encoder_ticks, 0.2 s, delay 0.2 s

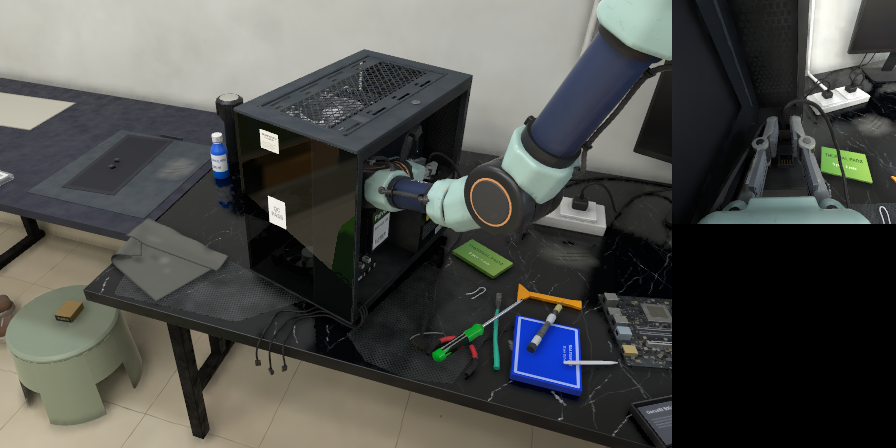R joints -84 14 58 -80 -68 -74, 261 443 212, 94 20 -27, 20 -98 -4, 15. Torso joints 477. Base. Camera -587 -169 789, 57 59 -58, 73 -69 1
1093,2206,2710,1141,1270,1201,15,477,0,0,2048

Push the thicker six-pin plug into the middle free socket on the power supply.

1091,2204,2707,1137,1271,1215,9,477,0,0,2048
